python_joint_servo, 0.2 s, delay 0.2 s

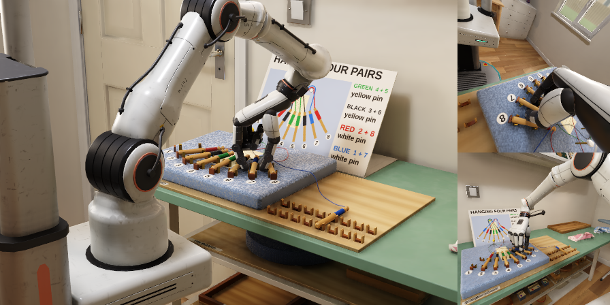R joints -12 39 80 -6 107 -161, 551 194 73, -8 -8 -99, -69 72 0, 11, tips 22 44 177, 22 89 179, 9 63 101, -14 57 90, -31 55 82. Torso joints 453. Camera -602 -1124 713, 60 73 -33, 78 -63 0
arm.servo_j([-0.210, 0.681, 1.391, -0.109, 1.861, -2.812])
arm.gripper.move(0.011)
arm.move_thumb(0.022, 0.044, 0.177)
arm.move_index(0.022, 0.089, 0.179)
arm.move_middle(0.009, 0.063, 0.101)
arm.move_ring(-0.014, 0.057, 0.090)
arm.move_little(-0.031, 0.055, 0.082)
torso.move(0.453)

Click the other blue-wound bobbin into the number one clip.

arm.servo_j([-0.210, 0.673, 1.390, -0.114, 1.870, -2.814])
arm.move_middle(0.009, 0.062, 0.105)
arm.move_ring(-0.014, 0.057, 0.093)
arm.move_little(-0.030, 0.056, 0.084)
